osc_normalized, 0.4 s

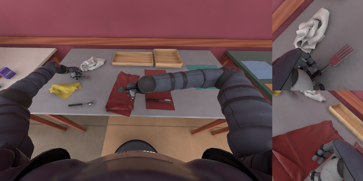R 422 32 102, -14 13 -98, 93 35 -9, 23, tips 15 28 124, 24 66 126, 6 66 125, -10 40 66, -21 39 59. L 677 493 6, 0 0 -100, -99 16 0, 3, tips 18 -34 106, 18 -59 107, 6 -44 65, -10 -41 58, -21 -40 53. Base. Head 0 54. Camera 123 0 583, 58 0 -81, 0 -100 0

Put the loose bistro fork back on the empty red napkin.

[0.000, 0.000, 0.000, 0.000, 0.000, 0.000, 0.53, 0.000, 0.000, 0.000, 0.000, 0.000, 0.000, 0.000, 0.000, 0.000, 0.000, 0.000, 0.000, 0.000, 0.000, 0.000, 0.000, 0.001, 0.097, 0.000, 0.000, 0.000, 0.99, 0.000, 0.000, 0.000, 0.005, 0.007, 0.005, 0.000, -0.006, -0.003, -0.005, -0.010, -0.008, -0.004, -0.010, -0.008, 0.000, 0.000, 0.000, 0.000, 0.000]
